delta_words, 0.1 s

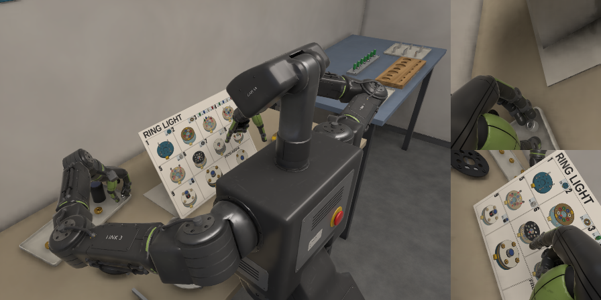R 51 574 925, -1 100 -1, -100 -1 -4, 72, tips 15 -12 123, 15 105 124, 7 44 75, -10 40 66, -21 39 60. L -364 749 868, 0 100 0, -45 0 -89, 21, tips 15 -29 124, 24 -65 126, 6 -65 125, -10 -40 66, -21 -39 60. Base. Camera 1614, -1 55 83, 100 2 0

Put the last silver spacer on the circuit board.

R right 0 tipaway 0 open 1t501500500i500500501m500500500r500500500l500500500 L left 2 near 4 open 1t500500500i500500500m500499500r500500500l500500500 B500500500
